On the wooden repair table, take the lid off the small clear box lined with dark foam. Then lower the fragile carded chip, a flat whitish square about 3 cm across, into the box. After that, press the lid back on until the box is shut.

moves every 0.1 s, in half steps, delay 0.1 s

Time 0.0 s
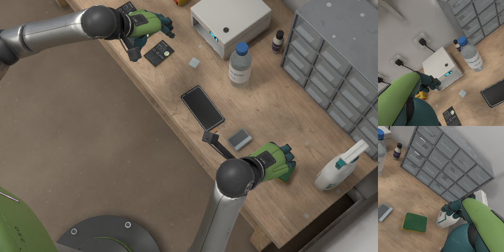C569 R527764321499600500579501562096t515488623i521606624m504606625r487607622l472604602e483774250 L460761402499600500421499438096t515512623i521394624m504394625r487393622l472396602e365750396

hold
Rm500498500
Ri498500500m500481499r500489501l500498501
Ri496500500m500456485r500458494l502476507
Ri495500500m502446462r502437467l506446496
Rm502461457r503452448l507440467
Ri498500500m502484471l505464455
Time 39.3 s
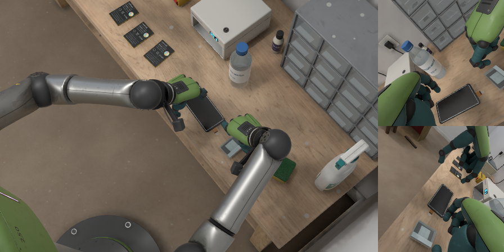C569 R516800347500600500436500577036t515513614i515585618m506543575r490540566l478539560e487763263 L483792371500600500421500439049t516496623i515410625m506456574r490460566l479461559e385771376

R508480483t501492510 Lt500500501
R506486489t501496504i500501502 Lt499501500
R502494495t501499501
R501498497i500502500 Lt499501500
hold
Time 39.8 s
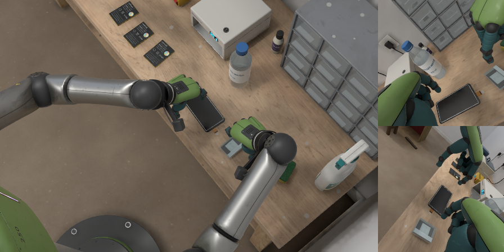C569 R517797344500600500436500577048t516504624i515590625m506543575r490540566l478539560e488763261 L483792371500600500421500439050t515497624i515410625m506456574r490460566l479461559e385771376

R500500500t499499500
hold
hold
hold
hold
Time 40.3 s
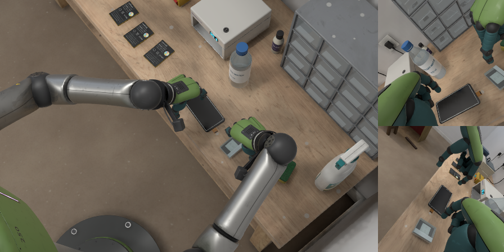C569 R517797344500600500436500577049t515503624i515591625m506543575r490540566l478539560e488763261 L483792371500600500421500439050t515497624i515410625m506456574r490460566l479461559e385771376

hold
hold
hold
hold
hold
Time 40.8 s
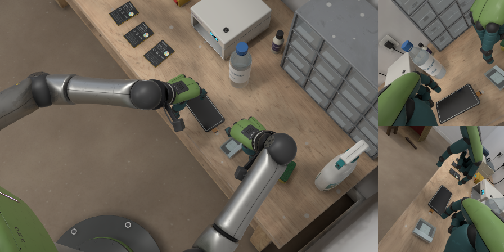C569 R517797344500600500436500577049t515503624i515591625m506543575r490540566l478539560e488763261 L483792371500600500421500439050t515497624i515410625m506456574r490460566l479461559e385771376

done
